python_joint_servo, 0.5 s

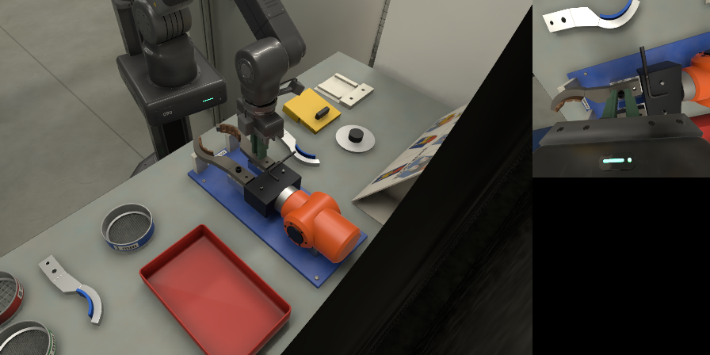R joints -12 37 92 0 51 98, 531 30 102, 0 -1 -100, 100 7 0, 12. Torso joints 436. Base. Camera 1059 -277 723, -55 34 -76, 51 86 2
arm.servo_j([-0.205, 0.641, 1.611, -0.008, 0.888, 1.711])
arm.gripper.move(0.012)
torso.move(0.436)
base.move(0.000, 0.000, 0.000)

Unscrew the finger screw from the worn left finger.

arm.servo_j([-0.204, 0.638, 1.611, -0.004, 0.889, 0.683])
arm.gripper.move(0.009)
